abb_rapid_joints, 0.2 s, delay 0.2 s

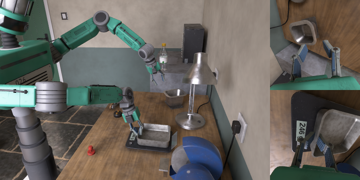R joints 91 -6 66 62 -97 -62 -18, 612 58 46, 32 1 -95, 95 4 32, 4. L joints 126 30 25 81 -70 -45 -27, 665 424 180, 34 18 -92, -82 -43 -39, 44. Torso joints 305. Base. Camera 804 -716 642, -23 88 -41, 97 24 -4
T_ROB_R: MoveAbsJ [90.7,-5.8,66.0,62.3,-96.8,-61.6,-18.4], vmax, fine, tool0;
T_ROB_R: g_MoveTo 3.6;
T_ROB_L: MoveAbsJ [126.0,30.0,24.8,81.3,-69.9,-44.6,-27.5], vmax, fine, tool0;
T_ROB_L: g_MoveTo 44.0;
Set_torso [304.7];
Set_base [0.0,0.0,0.0];

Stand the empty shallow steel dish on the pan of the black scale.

T_ROB_R: MoveAbsJ [90.7,-5.8,65.9,62.5,-96.9,-61.6,-18.2], vmax, fine, tool0;
T_ROB_R: g_MoveTo 40.8;
